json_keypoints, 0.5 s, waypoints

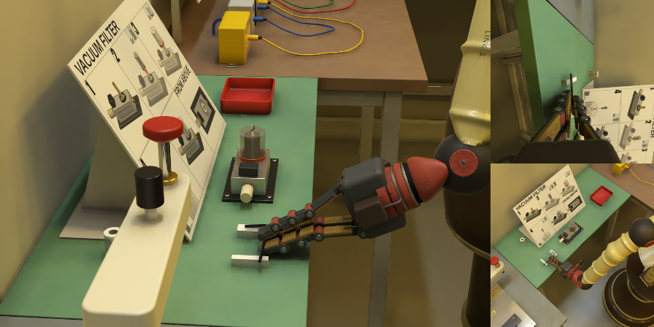R 372 531 25, 87 21 -44, 43 10 90, 3. Camera 76 1458 616, 31 -84 -44, -94 -33 -1
{"arm": {"points": [267.6, 505.2, 77.3, 367.5, 529.5, 14.4, 377.3, 531.7, 35.1]}}

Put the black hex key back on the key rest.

{"arm": {"points": [267.9, 504.9, 77.5, 364.5, 528.5, 7.7, 380.8, 532.1, 41.8]}}
